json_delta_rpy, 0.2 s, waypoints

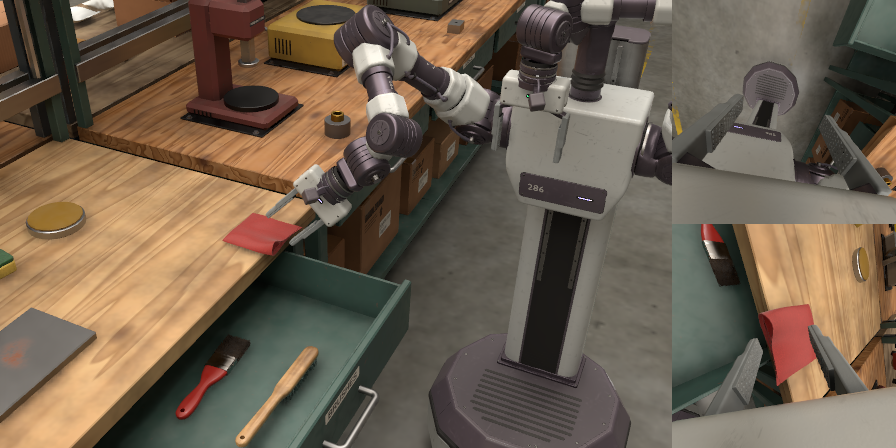R 513 -468 947, 29 -67 -68, 0 -71 70, 61. L 305 -56 1121, 0 0 -100, 0 -100 0, 104. Camera 1564 181 1757, -75 -38 -55, -45 89 0

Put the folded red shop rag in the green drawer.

{"right": {"position": {"x": -4.9, "y": -0.7, "z": -12.2}}, "left": {"position": {"x": -0.1, "y": -0.1, "z": 0.0}}}
